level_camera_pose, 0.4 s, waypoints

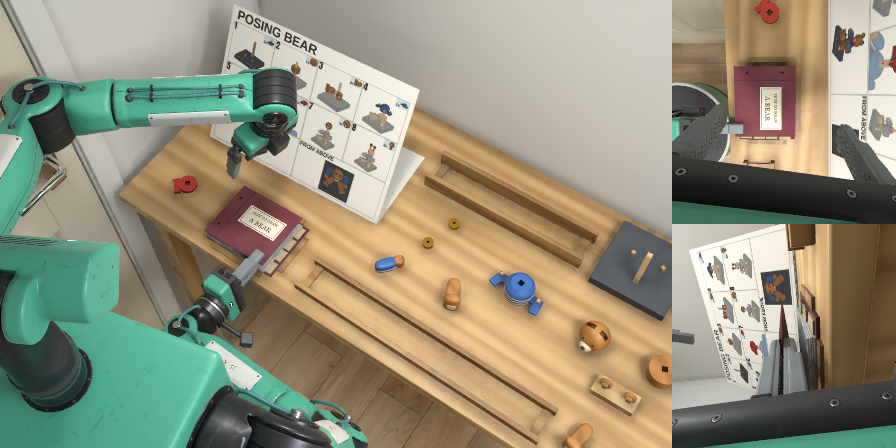R -216 1489 823, 60 1 80, 5 100 -5, 2. L -196 1293 931, -25 95 16, 71 6 70, 110. Base. Camera 1522, -4 86 52, 100 4 0
R446872456560501580505600495002 L451823483475595516571506570110 B500500500

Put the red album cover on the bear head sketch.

R446870456560502580505600494000
